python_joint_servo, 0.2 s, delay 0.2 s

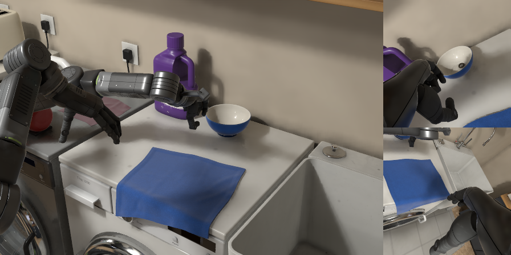R joints 143 43 -72 107 -85 107 -116, 459 -169 1083, 0 0 -100, 100 0 0, 96, tips 15 -12 123, 21 106 124, 4 106 125, -13 107 122, -28 104 102. L joints 124 -7 -99 31 58 -92 89, 768 95 954, 24 11 -97, -56 -80 -23, 20, tips 17 -23 107, 17 -71 108, 6 -43 74, -9 -40 66, -22 -39 59. Torso joints 112. Camera 531 -1107 1615, 15 86 -49, 99 -17 1
right.servo_j([2.489, 0.758, -1.261, 1.869, -1.490, 1.861, -2.019])
right.gripper.move(0.096)
right.move_thumb(0.015, -0.012, 0.123)
right.move_index(0.021, 0.106, 0.124)
right.move_middle(0.004, 0.106, 0.125)
right.move_ring(-0.013, 0.107, 0.122)
right.move_little(-0.028, 0.104, 0.102)
left.servo_j([2.160, -0.114, -1.720, 0.534, 1.004, -1.600, 1.553])
left.gripper.move(0.020)
left.move_thumb(0.017, -0.023, 0.107)
left.move_index(0.017, -0.071, 0.108)
left.move_middle(0.006, -0.043, 0.074)
left.move_ring(-0.009, -0.040, 0.066)
left.move_little(-0.022, -0.039, 0.059)
torso.move(0.112)

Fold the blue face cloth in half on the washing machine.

right.servo_j([2.491, 0.756, -1.260, 1.867, -1.490, 1.863, -2.018])
left.servo_j([2.164, -0.174, -1.688, 0.475, 1.029, -1.692, 1.526])
left.move_middle(0.006, -0.044, 0.073)
